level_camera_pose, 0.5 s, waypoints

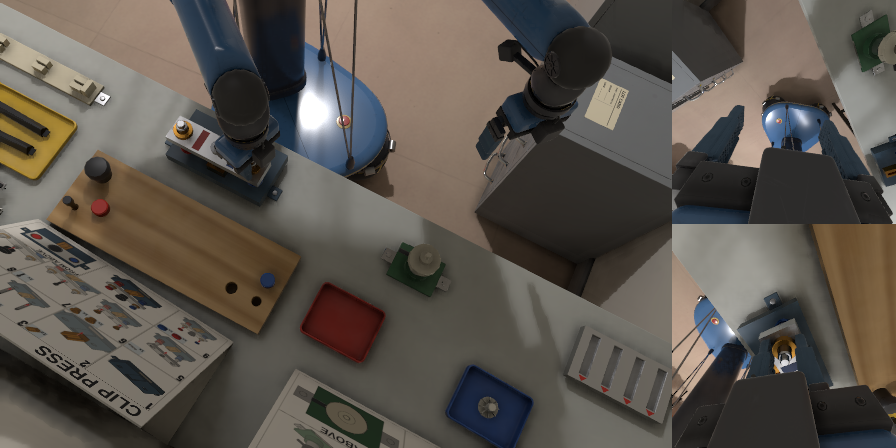R -84 916 400, 0 100 0, -68 0 -74, 29. L 338 808 409, 0 100 0, -93 0 -36, 94. Base. Camera 1011, 6 95 31, 100 -7 0
R479729350500600500432500426029 L584702352500600500407500464094 B500500500

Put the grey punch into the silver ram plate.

R479728350500600500432500426042
